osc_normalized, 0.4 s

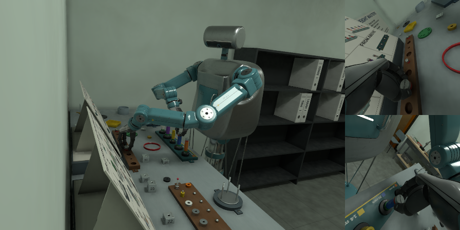R 303 80 104, 0 0 -100, -26 97 0, 18, tips 15 28 124, 25 61 125, 6 61 124. L 583 65 41, 0 0 -100, -50 87 0, 23, tips 15 -26 124, 24 -64 125, 6 -64 125. Base. Camera 837 1117 514, -40 -88 -26, -91 39 10

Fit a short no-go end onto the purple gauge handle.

[0.003, -0.005, 0.078, 0.000, 0.000, 0.000, 0.52, -0.013, -0.074, 0.015, 0.008, 0.048, 0.009, 0.000, 0.042, 0.003, -0.104, 0.039, 0.308, 0.002, -0.003, -0.028, 0.84, 0.011, -0.020, -0.006, -0.005, 0.011, -0.004, 0.001, 0.007, -0.001, 0.000, 0.000, 0.000]
